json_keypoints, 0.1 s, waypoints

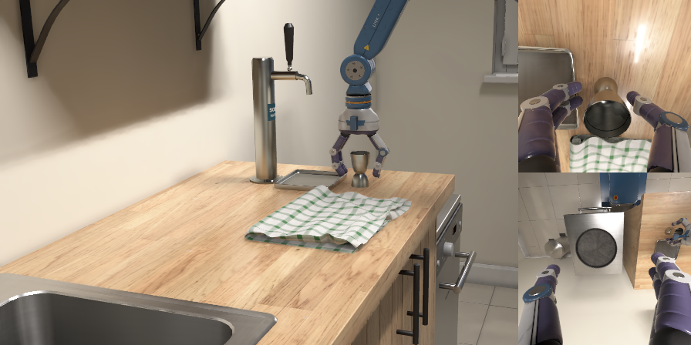R 532 -234 1334, 0 0 -100, 0 100 0, 126, tips 0 -75 146, 12 74 147, -12 74 147. L 540 136 947, 0 -2 -100, -100 1 0, 63, tips 0 41 145, 12 -40 146, -12 -40 146. Camera 76 1709 1340, 40 -88 -23, -91 -41 -4
{"right": {"points": [532.6, -233.6, 1454.0, 532.5, -306.6, 1334.0, 532.1, -160.5, 1334.0], "thumb": [0.0, -74.9, 145.6], "index": [11.5, 73.6, 146.7], "middle": [-11.5, 73.6, 146.7]}, "left": {"points": [539.9, 138.5, 1067.4, 498.0, 136.2, 947.5, 581.3, 135.7, 947.4], "thumb": [0.0, 40.8, 145.1], "index": [11.5, -39.7, 146.4], "middle": [-11.5, -39.7, 146.0]}}

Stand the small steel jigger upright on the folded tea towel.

{"right": {"points": [533.6, -234.1, 1454.3, 533.7, -307.1, 1334.3, 533.3, -161.0, 1334.3]}, "left": {"points": [540.4, 137.9, 1068.0, 500.5, 135.7, 948.1, 580.0, 136.0, 948.0], "thumb": [0.0, 34.9, 145.1], "index": [11.5, -33.8, 146.4], "middle": [-11.5, -33.8, 146.0]}}
